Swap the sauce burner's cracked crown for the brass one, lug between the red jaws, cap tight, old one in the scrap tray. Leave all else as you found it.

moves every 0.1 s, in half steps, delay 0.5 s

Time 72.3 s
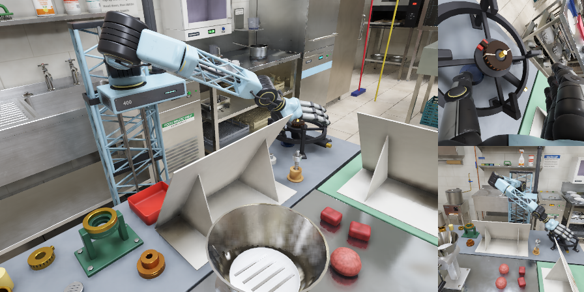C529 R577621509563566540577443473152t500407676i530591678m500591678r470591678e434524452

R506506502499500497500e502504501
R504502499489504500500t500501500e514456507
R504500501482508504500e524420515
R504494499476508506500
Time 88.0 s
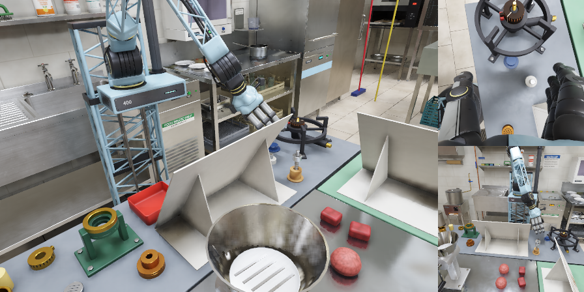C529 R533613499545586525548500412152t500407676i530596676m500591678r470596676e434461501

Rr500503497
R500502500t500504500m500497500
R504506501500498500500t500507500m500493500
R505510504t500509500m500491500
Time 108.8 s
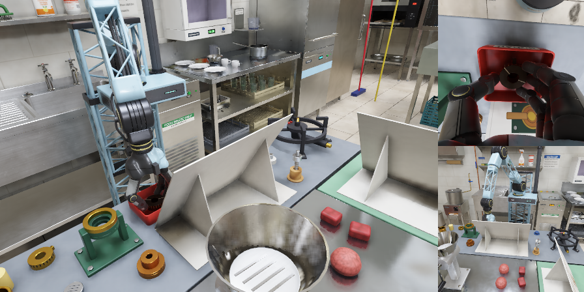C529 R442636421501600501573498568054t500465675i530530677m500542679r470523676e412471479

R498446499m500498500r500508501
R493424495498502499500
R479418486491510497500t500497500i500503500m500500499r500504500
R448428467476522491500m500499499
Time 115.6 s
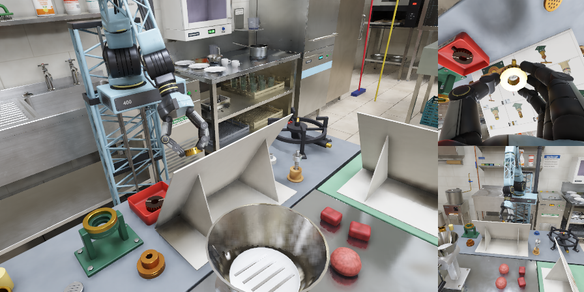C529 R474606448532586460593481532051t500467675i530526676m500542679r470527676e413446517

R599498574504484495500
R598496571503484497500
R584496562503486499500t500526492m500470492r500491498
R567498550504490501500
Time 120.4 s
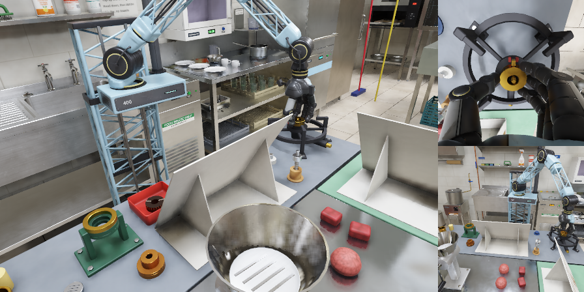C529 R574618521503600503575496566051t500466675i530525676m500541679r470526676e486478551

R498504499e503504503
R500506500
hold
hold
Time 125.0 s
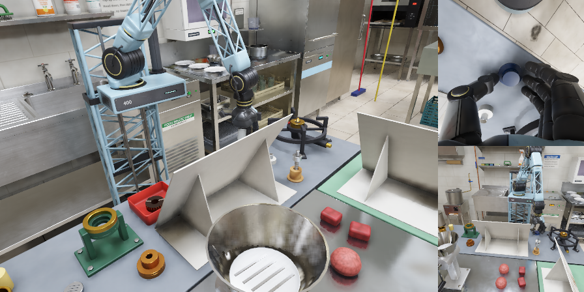C529 R519639506502600508532492595047t500464675i530535678m500534678r470535678e469468528

Rt500505500i500501500m500496499r500501500
hold
Rt500507499i500503499m500493499r500502499
Rt500504499m500494499
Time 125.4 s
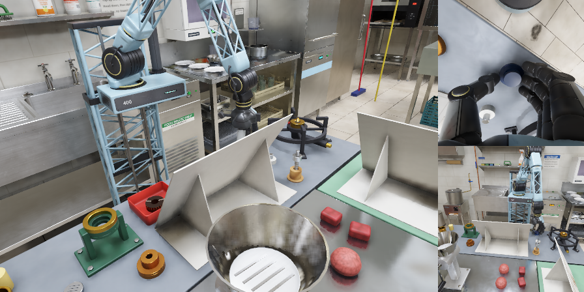C529 R519639505503600508532492595043t500465675i530529678m500531679r470527678e469468527

Ri500499500
R499500497
R499500496
Rt500502500i500499500m500494499r500499500
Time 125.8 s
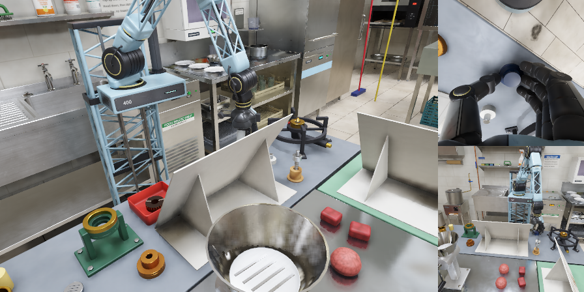C529 R518639504503600508532492595040t500468675i530526678m500531678r470525678e468468526

Rt500503500m500494499
Rt500503500i500498500r500498500
R500500500t500504499m500493498r500498500
Rt500505499i500497499m500492498r500497500
Rt500506499i500497499m500491498
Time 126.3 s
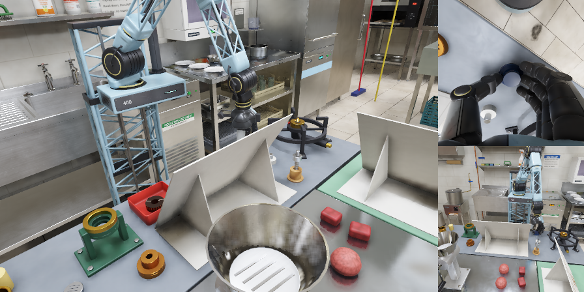C529 R518639504503600508532492595036t500470674i530526678m500529678r470524677e468468526

Rt500507498r500498499
Rt500508498i500497500m500490498r500498499
Rt500508498m500489498r500497500
Rt500509498i500498500r500498500
R500490500t500510498i500498500m500488497r500497500
R500472500t500511497i500497499m500487496
R500446500t500512496i500497499m500485496r500497499
R498420499t500512496i500497499m500484496r500497499
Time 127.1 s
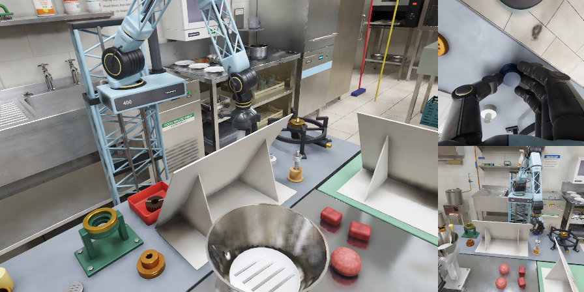C529 R518639504502600507532492595033t500472675i530521677m500529679r470519676e468468527

R502404501498500499500t500513496i500497499r500497499
R506398502497496497500m500483495
R523406508491486488500t500514496i500498500m500481495r500498500
R550422516483472477500e448460543
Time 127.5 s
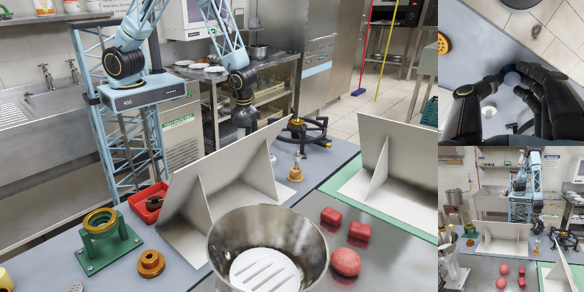C529 R518635504503600508532492595033t500474675i530518676m500529679r470516676e467466527

R570446523477460468500t500515494i500497499m500479494r500497499e464472536
R583466530475454463500t500516494i500497499m500478493r500497499
R590480528475448468500
R599484527478444477500t500517494i500498500m500476493r500498500
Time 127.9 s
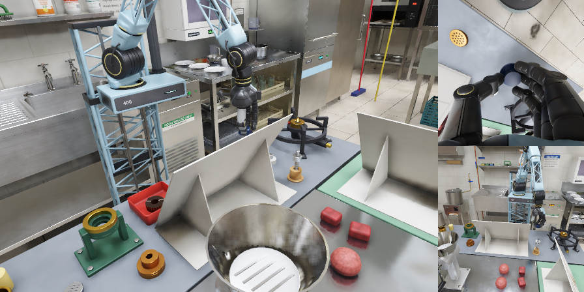C529 R520615504505600506529493595032t500475675i530515675m500530680r470514675e455456534

R609488528486442493500
R609494528493442513500t500518493i500498499m500475492r500498499
R602496524499446527500t500519493i500497499m500473492r500497499
R590498522502454535500e590566479
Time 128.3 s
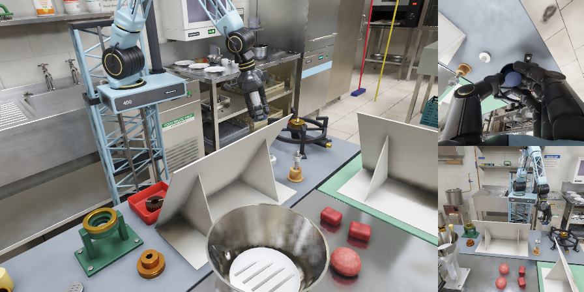C529 R536605509528596495499506600032t500476675i530512675m500531680r470511675e447450541

R579502518502462537500t500520492m500472491
R569512516502466535500t500520492i500498500m500470491r500498500
R561524513502470530500t500519493i500499500r500499500e593586501
R539532510501480520500t500517493m500472491
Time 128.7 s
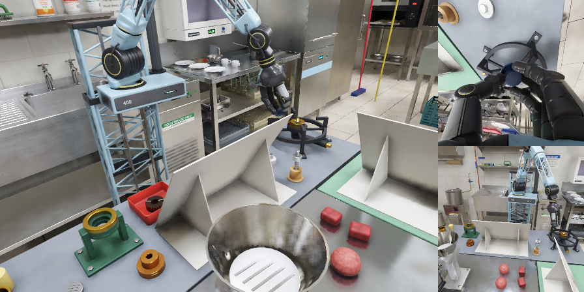C529 R558603515528596500457513589031t500477675i530510674m500531680r470509674e454455536

R516536508t500515494i500501500m500475492r500501500
R500524500t500513495i500502501m500475493r500502501
Rt500512496i500503501r500503501
Rm500473492
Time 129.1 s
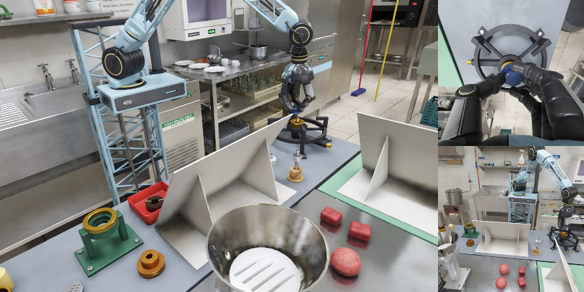C529 R574604519501600506432496573031t500478675i530508674m500532681r470506674e474471532

R499498502t500511496m500474492
Ri500501501r500501501
R497500501i500501501
R496500505m500476492r500501500
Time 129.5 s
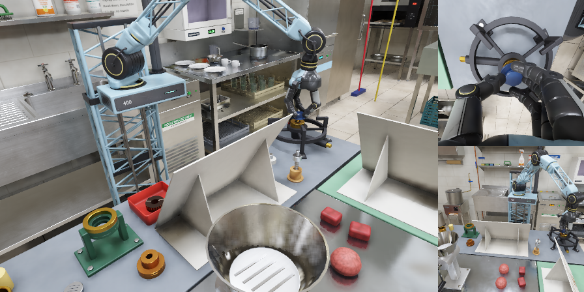C529 R577610520494600506428492569031t500478675i530509674m500532681r470507674e484481533

R496502505
R499504504
R500506500
R500508500
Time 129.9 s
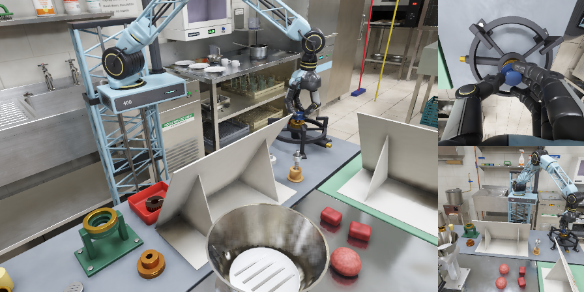C529 R577610521495600506428492569031t500477675i530511675m500531681r470509675e484480533

R500510500
R500512500
Rt500514495i500499499m500475492r500499500
R500504500
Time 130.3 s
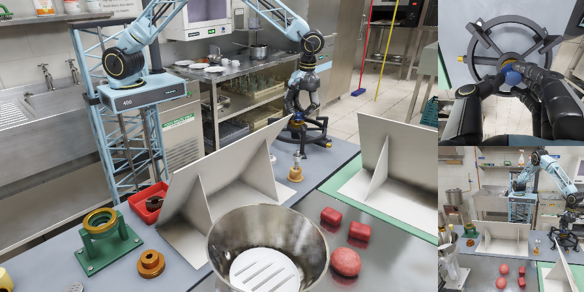C529 R577611522495600506428492569031t500476675i530511676m500531680r470510675e483480533

Rt500515495
hold
R500504500499502502500
R499504497499530502500t500514495
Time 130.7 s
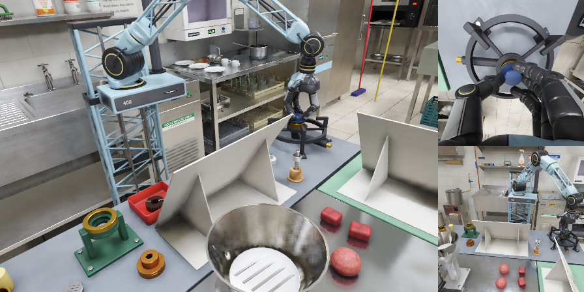C529 R577613521495600506428492569031t500476675i530511676m500531680r470510675e484481533

R498504493498568499500
R494502492498592499500e499488532
R494502494500600500500e500486536
R493504495500602500500e499486538
R491504497500602500500e498486540
R490504499500600500500t500513496m500476493e499486544
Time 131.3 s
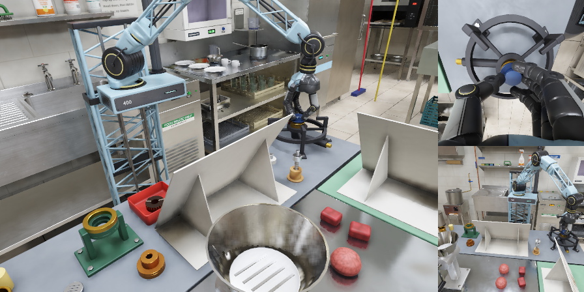C529 R577613521494600506434492575031t500477675i530510675m500531680r470509675e485481533

R491504501500598500500m500474492
R490504503500598500500m500476493
R492504506499596502500m500475493
R494504506499594502500
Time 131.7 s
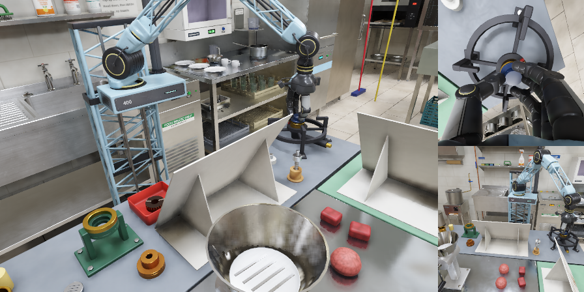C529 R576613520500600508499492600031t500477675i530510675m500531680r470509675e484478540

R493504508500592500500e508502560
R495504509500592500500t500511496m500477493r500501500e509506563
R497506509502592501500i500501500e512510562
R497506509502590501500i500501501m500476493
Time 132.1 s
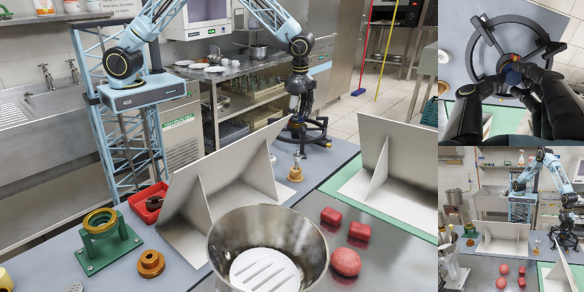C529 R575613521505600506566492574031t500477675i530510675m500531680r470509675e484475549

R499506510499588502500m500475492
R500506511499588502500
R502506511500588500500
R503506510500588500500e520532562
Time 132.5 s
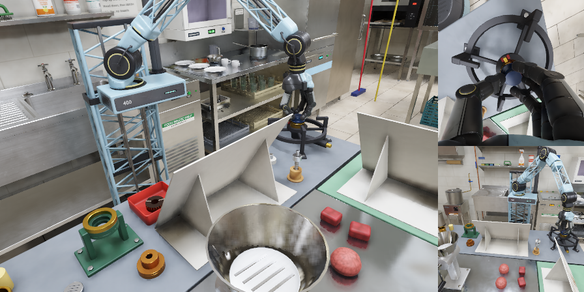C529 R574613521508600502599492515031t500477675i530510675m500531680r470509675e484475561

R505506510501588503500e522540563
R505506510501588503500
R506508508500588500500
R508508507500588500500
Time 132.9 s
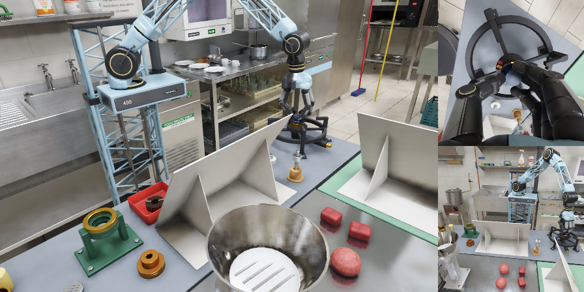C529 R574613522507600497587492451031t500477675i530511676m500531680r470510675e487478573

R509506505500590500500e524548540
R509508503500590500500t500512496i500499499m500474492r500499500e525550537
R508508503500588500500e523548530
R508508501502588501500t500513496m500473492e522546521
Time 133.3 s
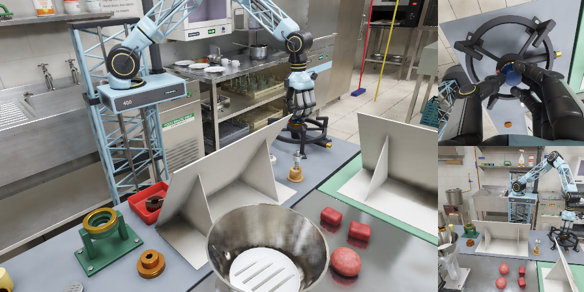C529 R575613523503600493539493408031t500477675i530511676m500532680r470510675e491485585

R509508499502590501500e522546514
R507508498500592500500t500512496m500474492e521544512
R506508496500592500500m500475493e520542509
R506510496500592500500t500510497m500478494
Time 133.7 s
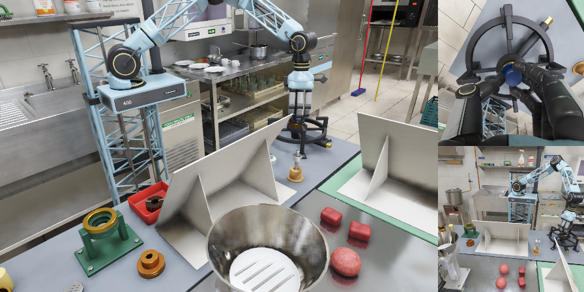C529 R576613523498600492474492404031t500477675i530511676m500532680r470510675e495494593

R502510494501592498500t500505499m500490498
R500508494501592498500t500499500m500499500
R498508495500578500500i500501500m500501500r500501500e512528502
R497508497502544501500t500499500e508520503
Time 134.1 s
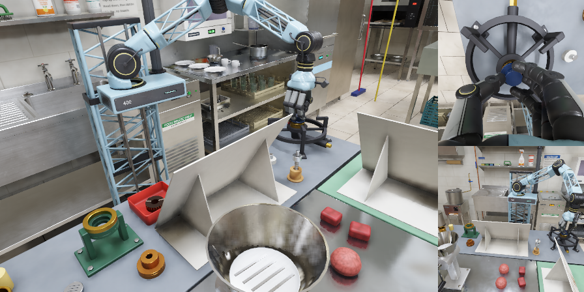C529 R577613523494600495420492440031t500478675i530510675m500532680r470509675e499503597

Ri500502500m500501500r500502500
Rt500498500i500503500m500502500r500503500
Rt500494500i500508501m500505500r500508501
Rt500489500i500516502m500508499r500517502
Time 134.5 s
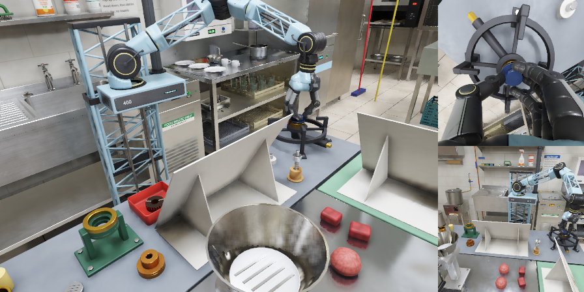C529 R577613522493600500400493504033t500477675i530510675m500533680r470509675e502509598

R496504501500474500500t500483500i500519502m500511499r500520502
R491496501500438500500t500484500i500515502m500506499r500516502
R489492502500418500500i500510501m500500499r500510501
R493494502498412499500t500500501i500505501m500496500e485468501
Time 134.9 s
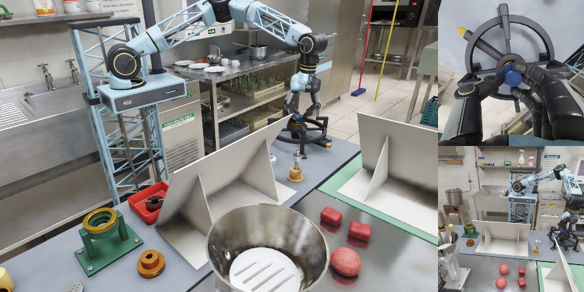C529 R577613522493600502403492523035t500475675i530512675m500533679r470511675e503511598

R497498501498410499500t500505501m500495500
R499498502500408500500m500496500e486468493
R498498499500408500500m500496500
R498498499500410500500
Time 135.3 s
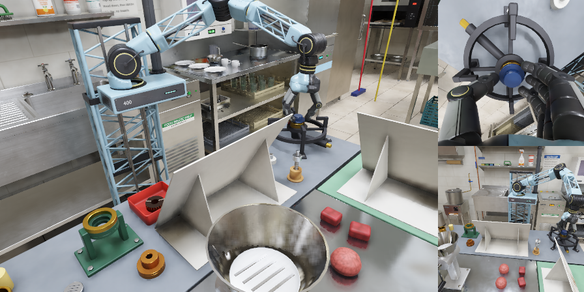C529 R576614522492600500400492501058t500461675i530530677m500542678r470530677e502508597

R500498500500412500500e483464481
R500498500500412500500
R500500500500412500500
R499498497501414498500e481464470
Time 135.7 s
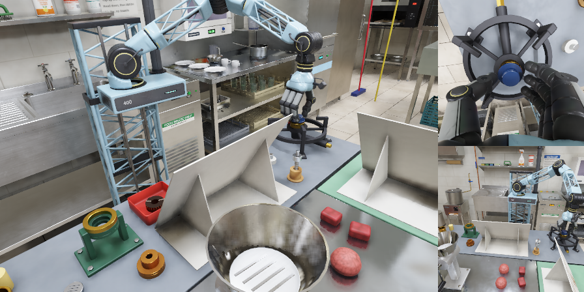C529 R576613522494600495421492439053t500461676i530535678m500538678r470535678e499501596

R500496500501414498500
R499498502498414499500
R500498500498414499500
R499498497500412500500
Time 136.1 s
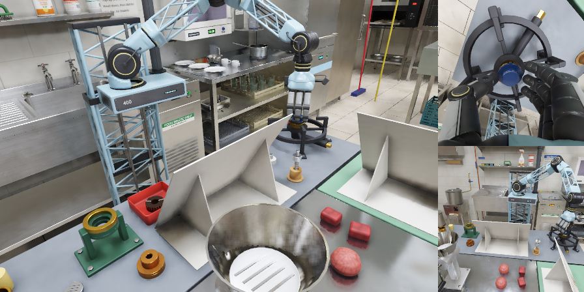C529 R576613522498600493477492403049t500463676i530535678m500535678r470535678e495493592

R498498499502412501500e487472448
R500500500500412500500
R500498500500412500500
R499498497500410500500
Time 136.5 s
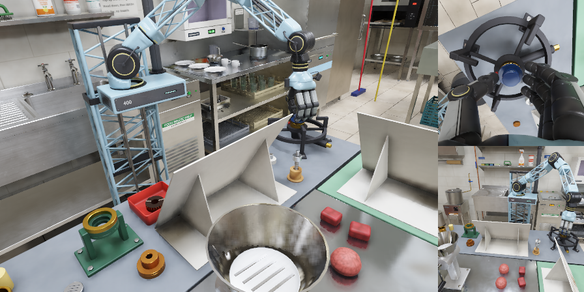C529 R576613522503600493541492409049t500463676i530535678m500535678r470535678e491486584

R499498497500410500500e488486445
R500498500500410500500
R500500500500408500500
R501498498502406501500e492498446
